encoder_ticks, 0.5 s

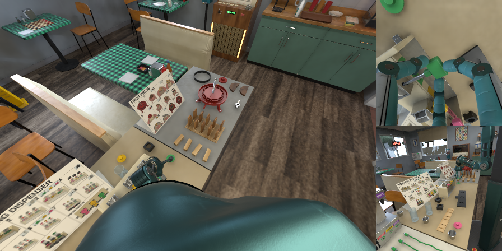R joints -14 -11 120 -26 -78 -141, 362 23 152, -1 -1 -100, -89 45 0, 32, tips 0 -29 152, 14 8 148, -24 14 152. Torso joints 838. Base. Head -25 55. Camera 95 -31 923, 52 -24 -82, -42 -91 0
1884,1922,3413,1753,1155,447,32,0,-29,152,14,8,148,-24,14,152,838,0,0,2048,1763,2673

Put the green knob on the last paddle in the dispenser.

1885,1935,3398,1753,1157,447,17,0,-18,148,14,6,148,-14,1,146,838,0,0,2048,1763,2673
